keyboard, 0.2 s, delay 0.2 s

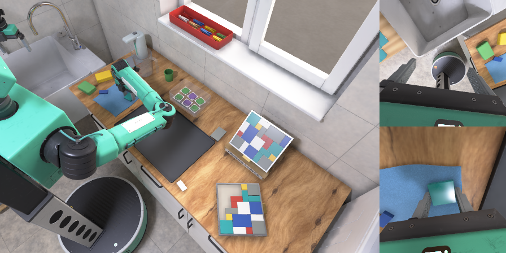R -349 1043 919, 1 100 -2, 85 -1 -52, 51. L -855 762 976, 0 100 0, 100 0 9, 110. Base. Camera 1065, 0 83 56, 100 0 0

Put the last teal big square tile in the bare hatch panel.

R> d28 r14 s26 q1 x5
